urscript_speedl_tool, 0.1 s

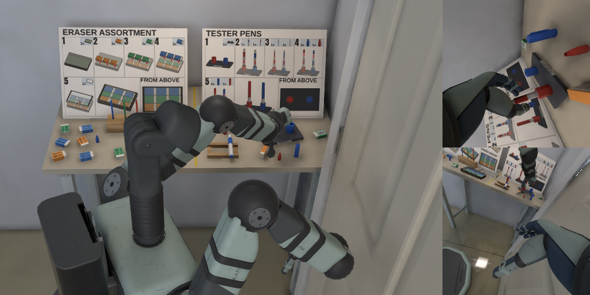R 201 1048 816, -42 91 6, 24 4 97, 81, tips 13 -10 103, 18 89 104, 3 89 105, -11 90 102. L 206 1070 1358, -30 63 72, -88 10 -47, 25, tips 12 -20 105, 20 -58 105, 6 -58 105, -9 -34 55. Base. Camera 1158, 2 66 75, 100 -4 0

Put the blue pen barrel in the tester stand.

speedl(in_tool([0.004, 0.000, 0.000, 0.00, 0.00, 0.00]), a=5) # right
rq_move(0) # right
set_thumb([0.000, 0.000, 0.000]) # right
set_index([0.000, 0.000, 0.000]) # right
set_middle([0.000, 0.000, 0.000]) # right
set_ring([0.000, 0.000, 0.000]) # right
speedl(in_tool([-0.055, 0.169, 0.016, 0.43, 1.46, 0.42]), a=5) # left
rq_move(173) # left
set_thumb([0.000, 0.000, 0.000]) # left
set_index([0.000, 0.000, 0.000]) # left
set_middle([0.000, 0.000, 0.000]) # left
set_ring([0.000, 0.000, 0.000]) # left
set_base([0.000, 0.000, 0.00])
